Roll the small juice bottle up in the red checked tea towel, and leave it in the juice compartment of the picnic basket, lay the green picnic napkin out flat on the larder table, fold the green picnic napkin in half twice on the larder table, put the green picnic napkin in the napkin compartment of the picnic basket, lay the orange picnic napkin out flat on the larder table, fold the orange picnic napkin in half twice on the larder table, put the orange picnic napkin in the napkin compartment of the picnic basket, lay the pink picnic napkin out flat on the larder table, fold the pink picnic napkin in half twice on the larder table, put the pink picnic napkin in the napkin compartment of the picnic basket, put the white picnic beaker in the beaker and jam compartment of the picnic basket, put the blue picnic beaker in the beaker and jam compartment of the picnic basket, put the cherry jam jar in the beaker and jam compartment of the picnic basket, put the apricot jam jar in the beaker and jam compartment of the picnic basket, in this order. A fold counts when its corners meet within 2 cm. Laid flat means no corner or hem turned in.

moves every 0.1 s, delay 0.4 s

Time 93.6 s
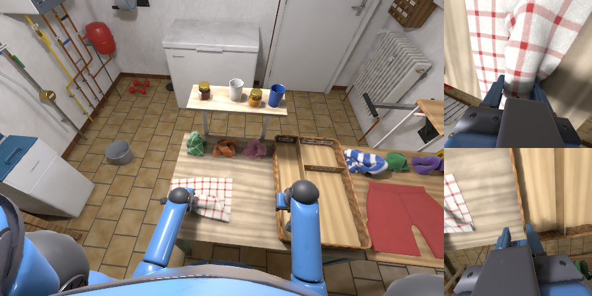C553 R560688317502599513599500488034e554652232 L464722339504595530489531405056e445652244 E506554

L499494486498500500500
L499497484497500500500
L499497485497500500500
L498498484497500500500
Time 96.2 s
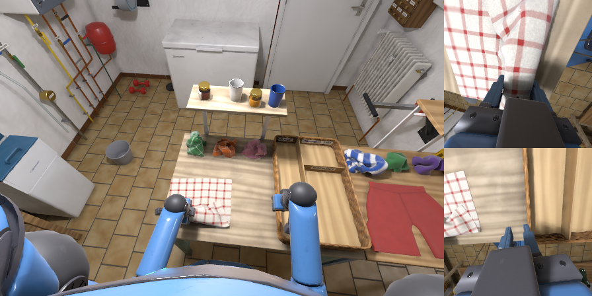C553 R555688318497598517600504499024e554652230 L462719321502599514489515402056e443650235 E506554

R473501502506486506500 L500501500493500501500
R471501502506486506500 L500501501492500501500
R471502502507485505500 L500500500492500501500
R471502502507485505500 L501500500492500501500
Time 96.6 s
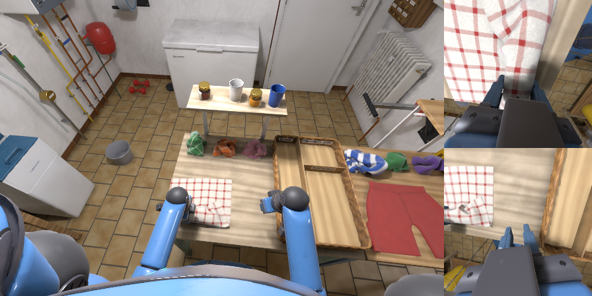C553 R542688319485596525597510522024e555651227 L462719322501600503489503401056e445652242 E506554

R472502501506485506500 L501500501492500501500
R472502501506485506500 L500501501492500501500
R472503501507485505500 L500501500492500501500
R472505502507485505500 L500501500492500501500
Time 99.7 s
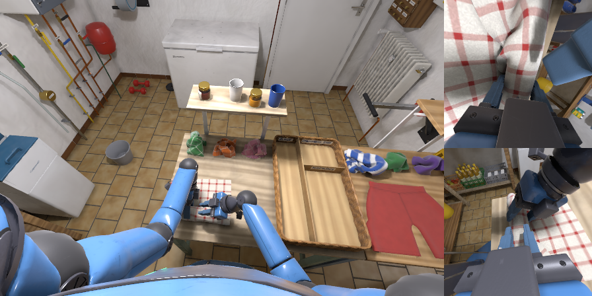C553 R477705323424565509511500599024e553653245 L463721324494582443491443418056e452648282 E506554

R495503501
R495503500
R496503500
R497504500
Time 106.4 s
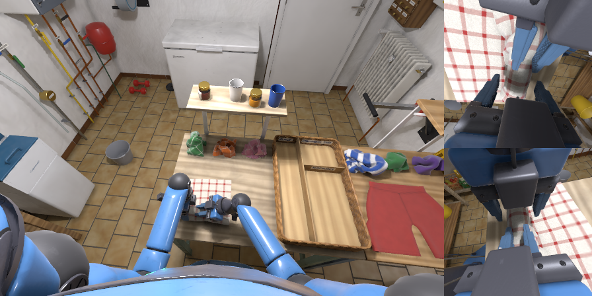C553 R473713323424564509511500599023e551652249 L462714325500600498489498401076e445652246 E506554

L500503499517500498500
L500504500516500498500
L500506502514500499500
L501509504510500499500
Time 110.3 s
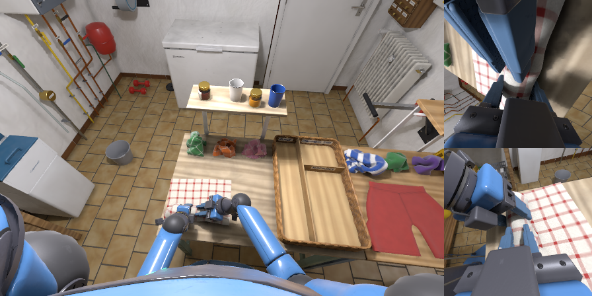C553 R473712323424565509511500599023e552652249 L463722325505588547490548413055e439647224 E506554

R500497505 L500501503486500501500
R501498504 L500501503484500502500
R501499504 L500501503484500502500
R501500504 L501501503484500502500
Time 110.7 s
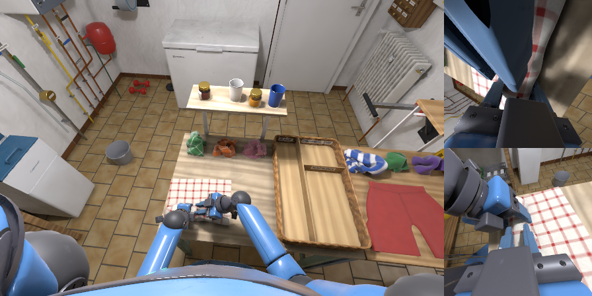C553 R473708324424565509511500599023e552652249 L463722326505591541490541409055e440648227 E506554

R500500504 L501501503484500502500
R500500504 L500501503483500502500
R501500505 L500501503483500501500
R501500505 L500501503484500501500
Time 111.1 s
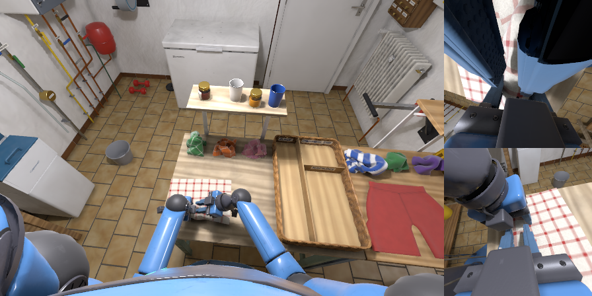C553 R473707326424565509511500599023e551652250 L463722327502598519489519402055e444651239 E506554

R501500504 L501501503484500502500
R500500504 L501501503483500502500
R500500504 L500501503484500502500
R500500504 L500501503485500501500
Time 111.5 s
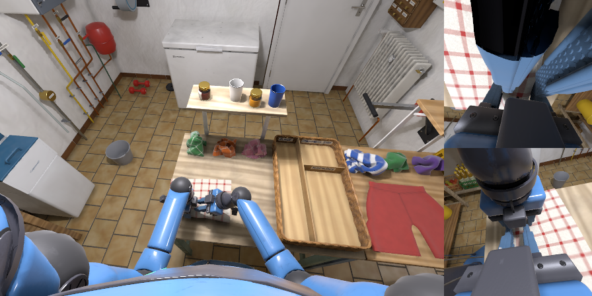C553 R473707328424565509511500599023e551652251 L463722328500600493489493401055e447653255 E506554

R500500504 L500501502485500501500
R500500504 L500501502486500502500
R500500503 L500501502488500502500
R500500502 L500501501491500501500
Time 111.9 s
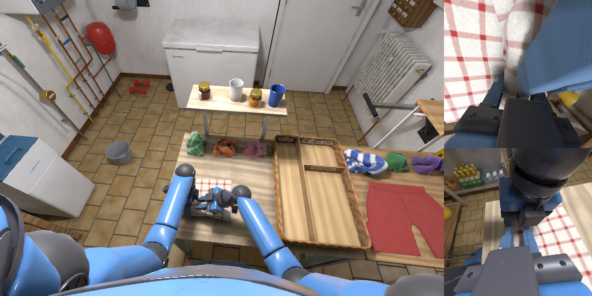C553 R473707329424565509511500599023e550652253 L463722330496594465490465407055e451650275 E506554

L500501500495500500500
R500499500 L500501500
R500499500
L500501499500500500500
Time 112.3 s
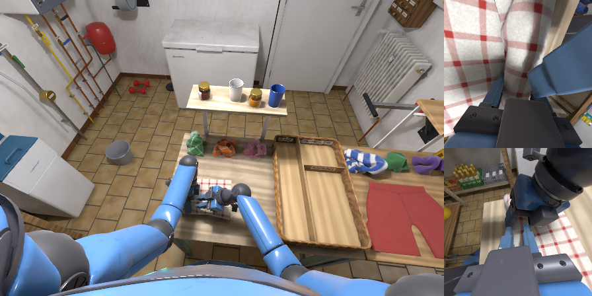C553 R473708331424565509511500599023e549652254 L463722331494586449491448415055e453647286 E506554

hold
L500501500
hold
hold
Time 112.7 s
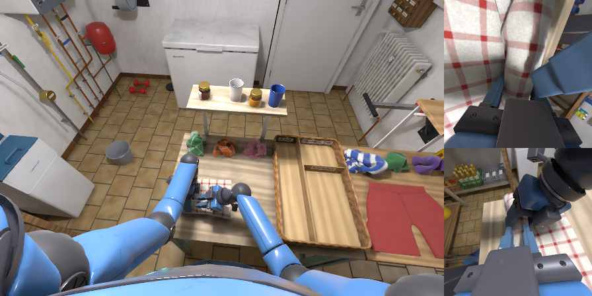C553 R473707331424565509511500599023e549652254 L463722331494583445491445417055e453646289 E506554

R500500500
R500502500
R500503500
R500505499
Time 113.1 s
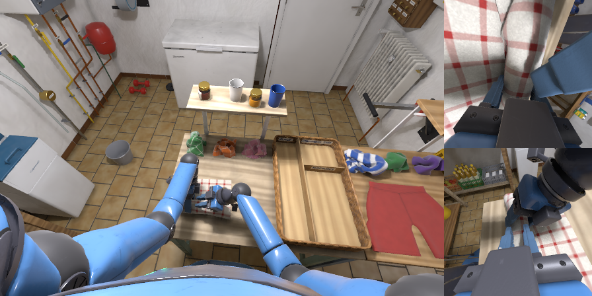C553 R473707331424565509511500599023e549652254 L463722331494583445491444417055e453646289 E506554

R500506499
R500507499
R500507499
R500506499
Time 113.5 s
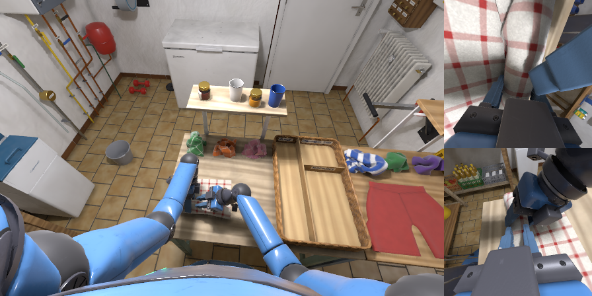C553 R473708331424565509511500599023e549652255 L463722331494583445491444417055e453646289 E506554

R500504500
R500502500
R500502500
hold
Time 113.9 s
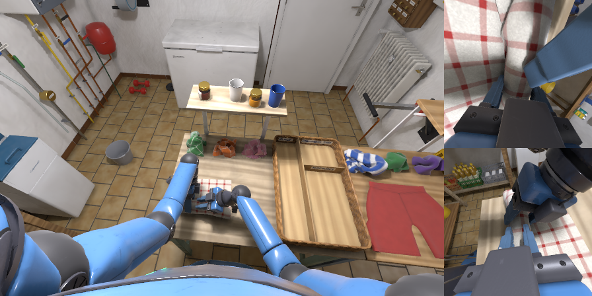C553 R473712331424565509511500599023e549652255 L463722331494583445491444417055e453646289 E506554

hold
hold
hold
hold
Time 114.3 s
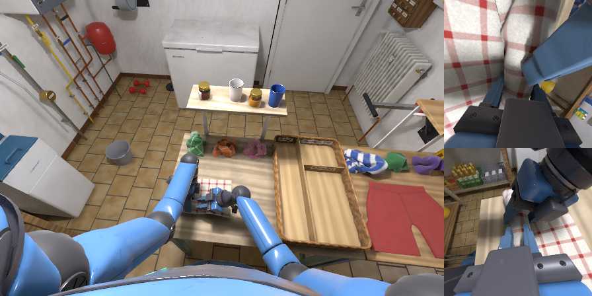C553 R473712331424564509511500599023e549652255 L463722331494583445491444417055e453646289 E506554

hold
hold
L500500500
hold
hold
hold
L500500500500500500523
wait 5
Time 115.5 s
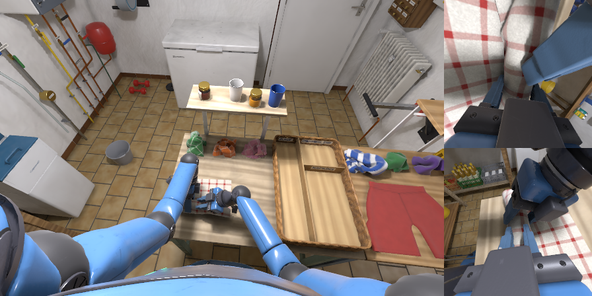C553 R473712331424564509511500599023e549652255 L463722331494583445491444417055e453646289 E506554

hold
hold
hold
hold
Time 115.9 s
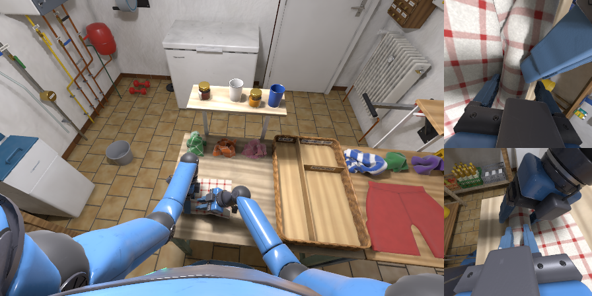C553 R473712331424564509511499599023e549652257 L463721332494583445491445417077e453646290 E506554

L499503502
L500499505500500500500
L500495507502500500500
L500492506507500499500
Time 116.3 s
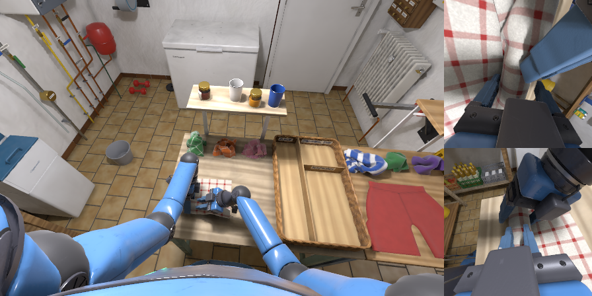C553 R473712331424564509511499599023e549652256 L463721332494583445491445417077e453646290 E506554

L500491503511500499500
L500493501513500499500
L500495500515500498500
L500496499516500498500
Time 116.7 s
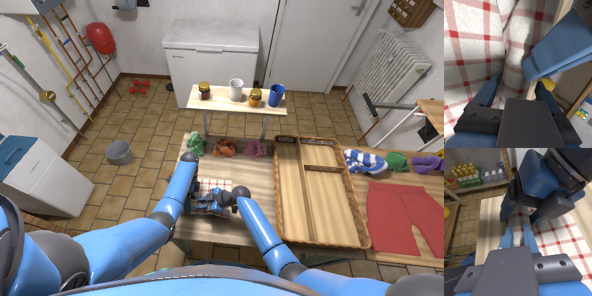C553 R473712331424564509511500599023e549652255 L463720332494584446491446416078e453646289 E506554

L500498498517500498500
L500499498516500499500
L499499497516500499500
L499500497517500498500
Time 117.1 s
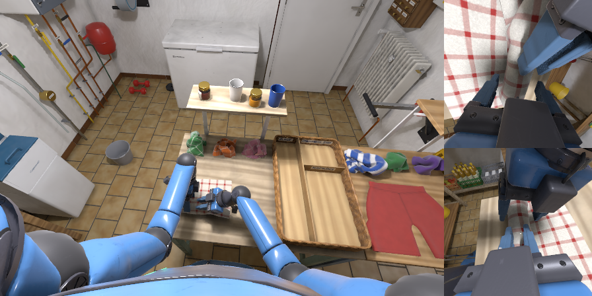C553 R473712331424564509511500599023e549652256 L463717334496593464490464407078e451650277 E506554

L500501497517500498500
L500501498516500498500
L500501498516500498500
L500502498516500499500
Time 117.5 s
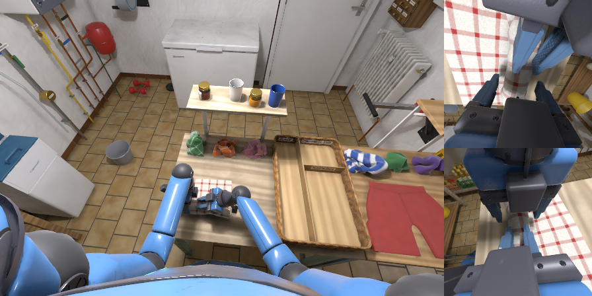C553 R473713331424565509511500599023e549652255 L463716332499600492489492401078e448653256 E506554

L500502498517500499500
L500503499517500498500
L500504500515500498500
L500506502513500499500
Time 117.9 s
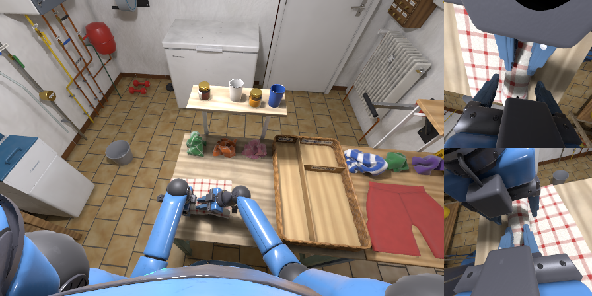C553 R473713331424565509511500599023e549652255 L463716332502599514489514402078e445652245 E506554

L501509503510500499500
L501510505506500499500
L500509506
L500506504
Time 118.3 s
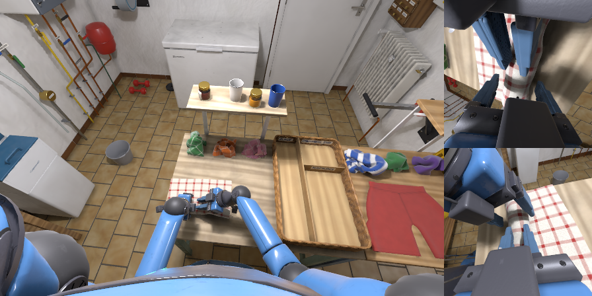C553 R473712331424565509511500599023e549652255 L463717331504592538490538408078e442650232 E506554

L500504502
hold
hold
hold
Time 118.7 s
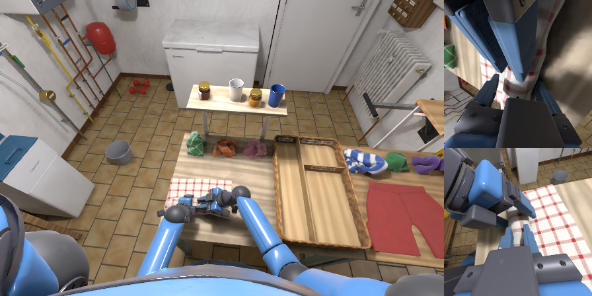C553 R473713331424565509511500599023e549652255 L463721333506588547491547412078e441649231 E506554

L500501500500500500494
L499501499
L499502498499500500500
L499502498499500500504
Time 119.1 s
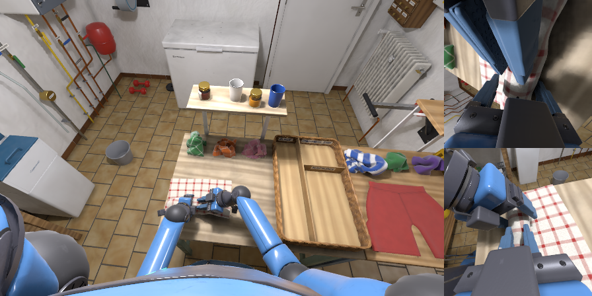C553 R473713331424565509511500599023e549652256 L463722334505588547491547412078e441649232 E506554

L500500499499500500504
hold
L500500501500500500494
hold
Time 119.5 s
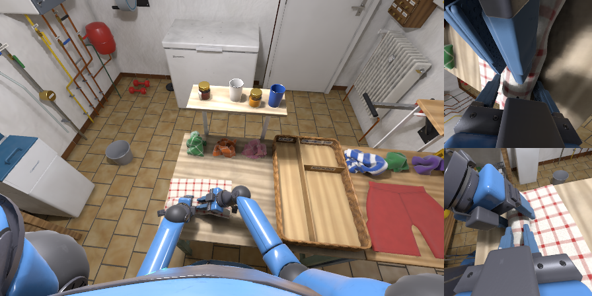C553 R473713331424565509511500599023e549652255 L463722333505589546490546412072e441649231 E506554

L500499500500500500494
hold
L500501500500500500494
hold
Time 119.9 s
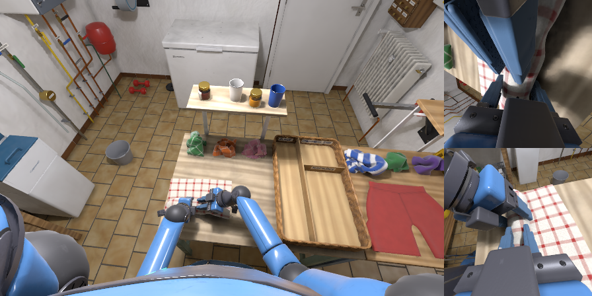C553 R473713331424565509511500599023e549652255 L463722333505589545490546412060e441649231 E506554

L500500500500500500494
hold
hold
R500499499
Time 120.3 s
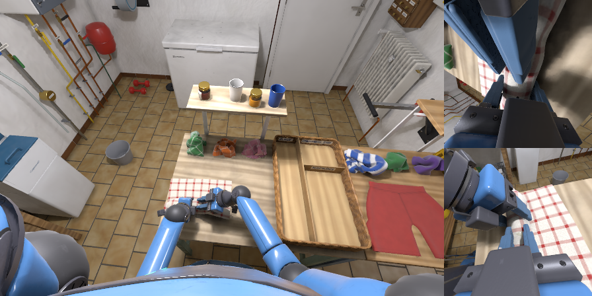C553 R473712331424565509511500599023e549652255 L463722333505589545490546412055e441649231 E506554

R500496499
R500493500
R501490501 L500501500498500500500
R502488501 L500501500496500501500
R504489502 L500501501492500501500
R507492502 L500501502489500501500
R508495502 L500501502486500502500
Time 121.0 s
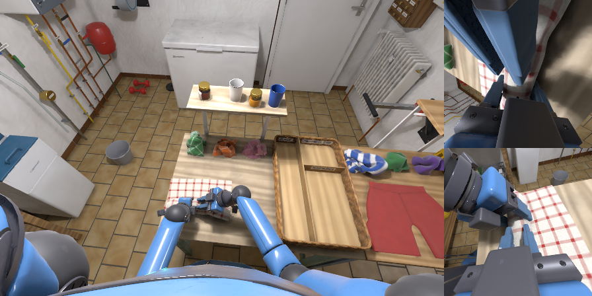C553 R474710331424565509511500599023e550652254 L463722333506589545490545411055e442649232 E506554

R509495503 L500501502485500502500
R510496503 L500500503484500502500
R510496502 L500500503484500502500
R509495501 L500500502485500502500
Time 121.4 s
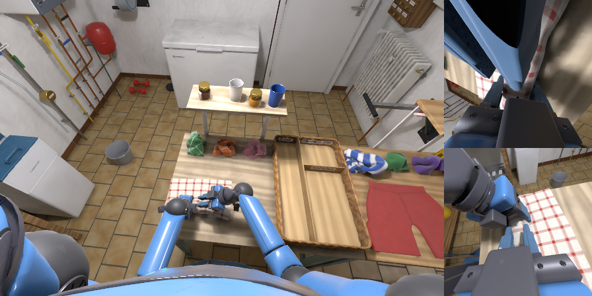C553 R476706331424565509511500599023e550652254 L463722333505594535490535407055e443651237 E506554

R508495501 L500499502486500502500
R508496502 L500500502485500502500
R509496502 L501500502484500502500
R510496503 L501499502484500502500
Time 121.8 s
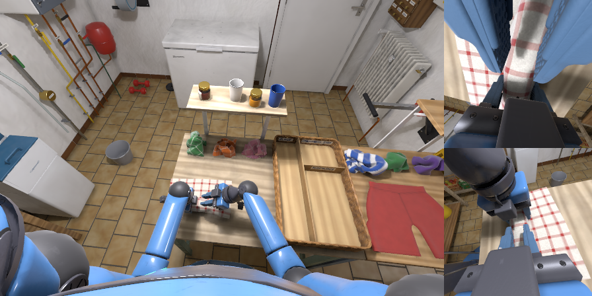C553 R480705332424565509511500599023e551652253 L463723334502599511489511401055e446653250 E506554

R510496503 L500500502484500502500
R510496502 L500500502484500501500
R509495502 L500499502484500502500
R509495502 L500499502485500502500
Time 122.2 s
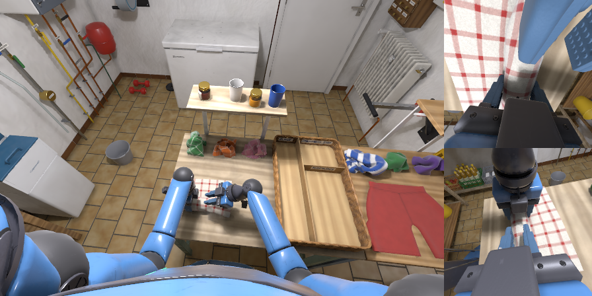C553 R484703333424565509511500599023e552652252 L464723336499599487489487401056e449652265 E506554

R508496502 L501499501486500501500
R506498501 L501499501488500501500
R505498501 L500498502491500501500
hold
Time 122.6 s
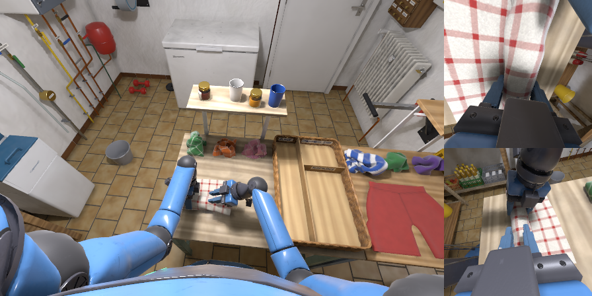C553 R488701334424565509511500599023e552652252 L464723336496593463490462408056e452648282 E506554

R501499500 L500500500498500500500
L500500500
hold
hold
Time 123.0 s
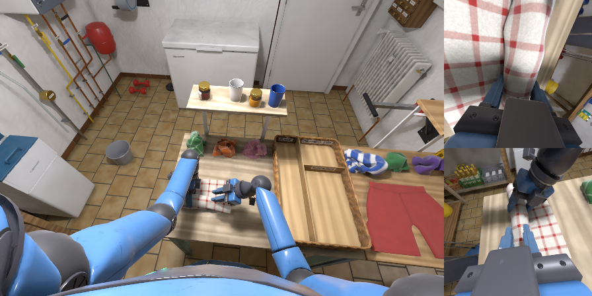C553 R491699335424565509511500599023e553652252 L464722337495584446491446416055e454643296 E506554

hold
hold
hold
hold
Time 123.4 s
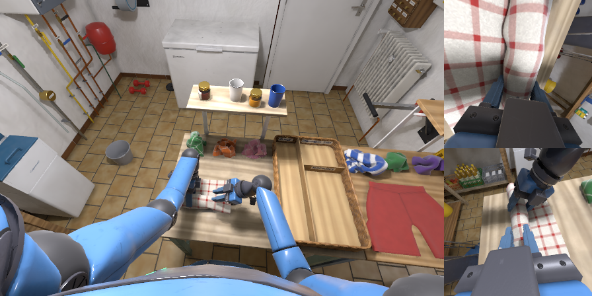C553 R492699335424565509511500599023e553652252 L464722338494583445491445417055e455642297 E506554

L500500500500500500523
hold
hold
hold
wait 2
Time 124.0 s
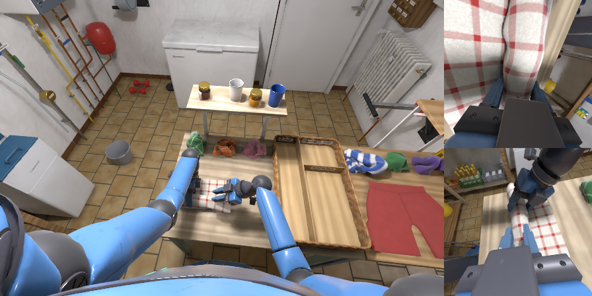C553 R492699335424565509511500599023e553652252 L464722338494583445491445417055e455642297 E506554

hold
hold
hold
L500504500
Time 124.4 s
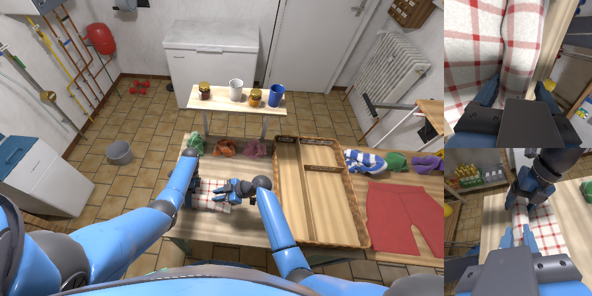C553 R491699336424565509511500599023e552652253 L464721339494584445491445417077e454642298 E506554

L501501502
L501497505500501500500
L502494507503501500500
L502490505507500499500
L501490501510500499500
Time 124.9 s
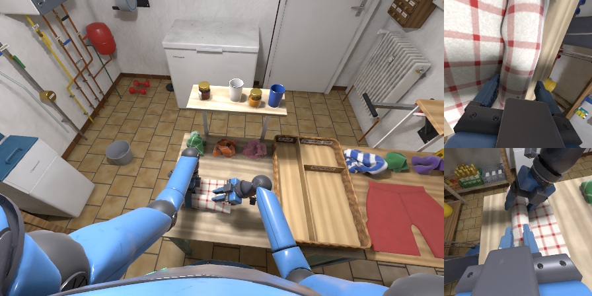C553 R492699335424565509511500599023e552652253 L464721338494583445491445417077e454642297 E506554

L500492500513500499500
L500495499515500498500
L499497498516500498500
L500498498517500498500
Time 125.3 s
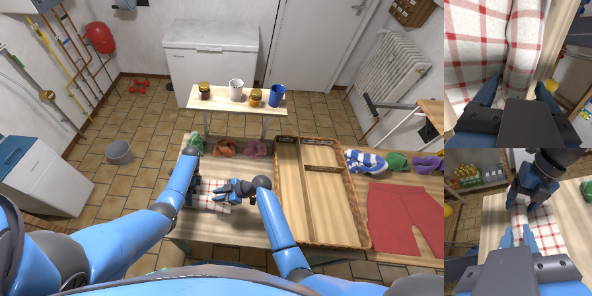C554 R492699335424565509511500599023e553652251 L465718339494586450490449414078e454643293 E506554

L500500498517500498500
L500500497516500499500
L500500497515500499500
L500500497516500498500
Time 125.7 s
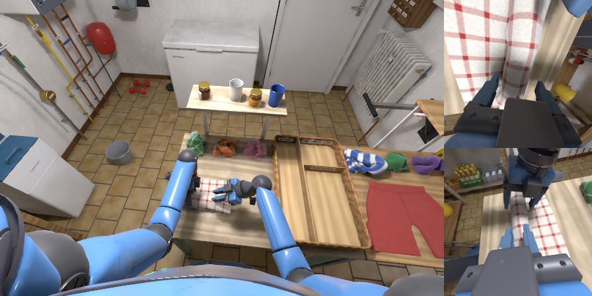C553 R492699335424565509511500599023e553652252 L465715340497596473489473404078e451650275 E506554

L500501497516500498500
L500501498516500498500
L500502499517500498500
L499503499517500498500
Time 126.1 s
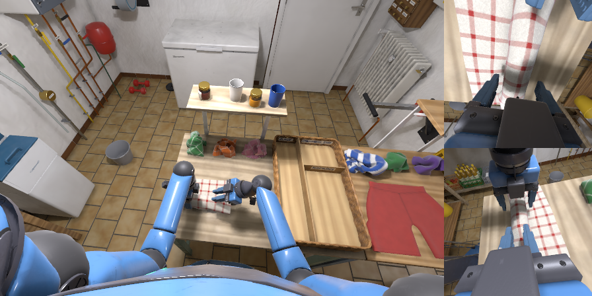C553 R492699335424565509511500599023e553652252 L465715339499600495489495401078e449652263 E506554

L499503500516500499500
L500505501514500499500
L500508502511500499500
L500510503508500499500
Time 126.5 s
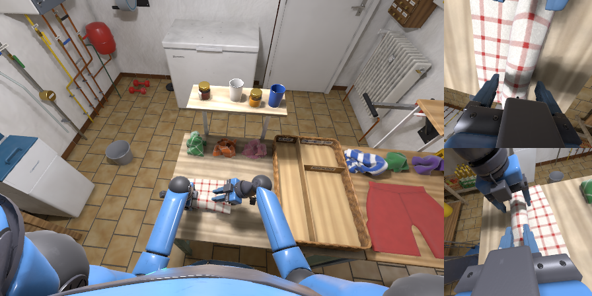C553 R492699335424565509511500599023e553652252 L465716338503598520489520403078e446652248 E506554

L500511504504500499500
L500509504
L501505503
hold
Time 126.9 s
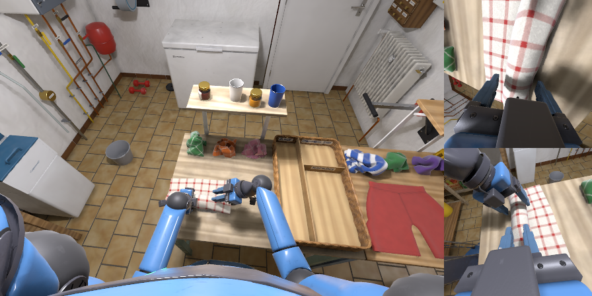C553 R492699335424565509511500599023e553652252 L464719338505591541490542410078e443651237 E506554

hold
hold
hold
L499500500500500500494
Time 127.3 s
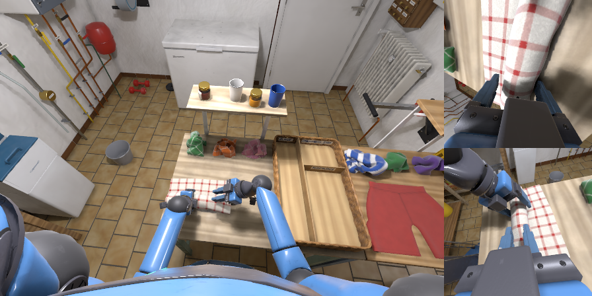C553 R492699335424565509511500599023e553652252 L465722340505590543490544411078e443651238 E506554

hold
L499500499
L500500499500500500494
L500500500500500500494
L500500500500500500494
L500499500500500500494
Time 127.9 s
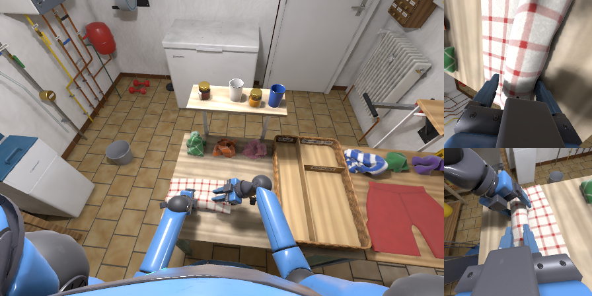C553 R492699335424565509511500599023e553652252 L464722340505590543490544411076e443651238 E506554

L500499500500500500494
L500500500500500500494
L500500500500500500494
hold
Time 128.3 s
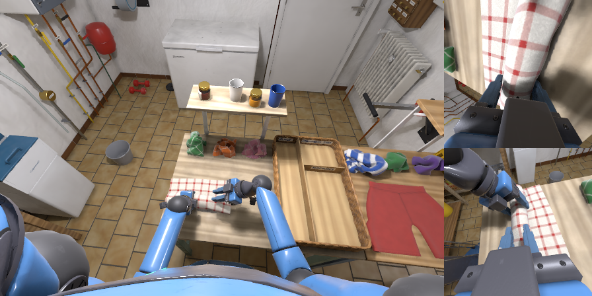C553 R492699335424565509511500599023e553652252 L464722340505590543490544411060e443651238 E506554

hold
L500500500500500500494
L500500500499500500500
L500500500496500501500
L500500500492500501500
L500500500489500501500
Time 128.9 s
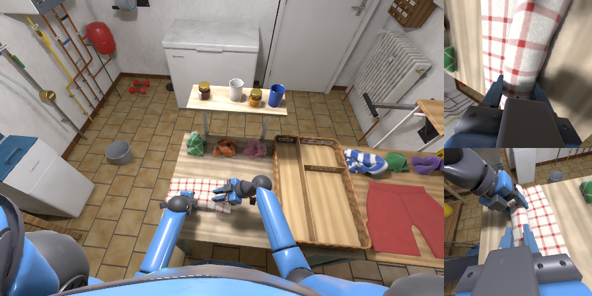C553 R492699335424565509511500599023e553652252 L464722340505590543490544411057e443651238 E506554

L500501500486500501500
L500501500484500502500
L500501500483500502500
L500500499483500502500
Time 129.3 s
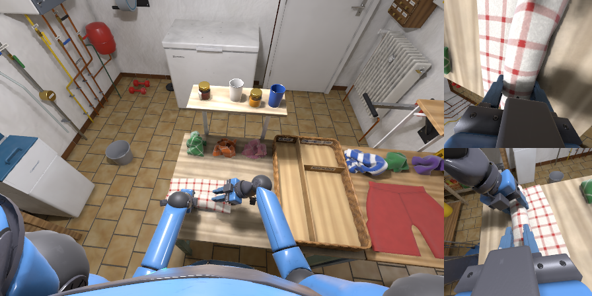C553 R492699335424565509511500599023e553652252 L464722340504593536489536407057e444652241 E506554

L500500499483500502500
L500500499483500502500
L500500499483500502500
L500499499483500502500
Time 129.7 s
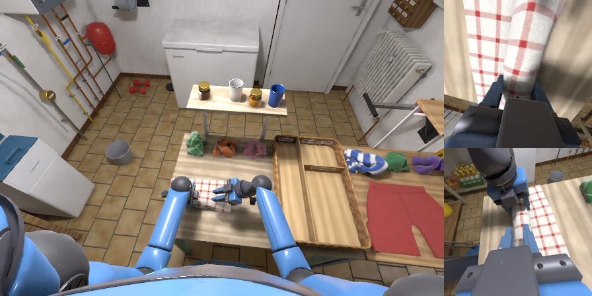C553 R492699335424565509511500599023e552652252 L464722340502599512489512401057e447653253 E506554

L500499500483500501500
L500499500483500501500
L500499500483500502500
L500499500484500502500
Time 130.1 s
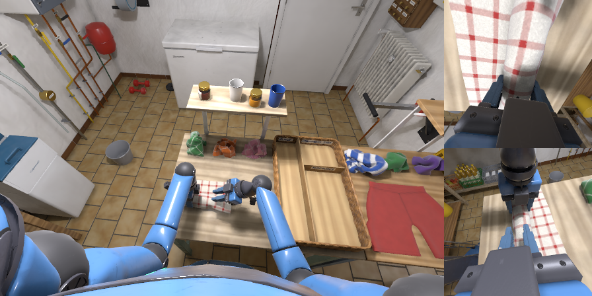C553 R492699335424565509511500599023e553652252 L464722340498599486489485402057e450651268 E506554

L500499500486500501500
L500499500488500501500
L500499499491500501500
L500499499495500500500
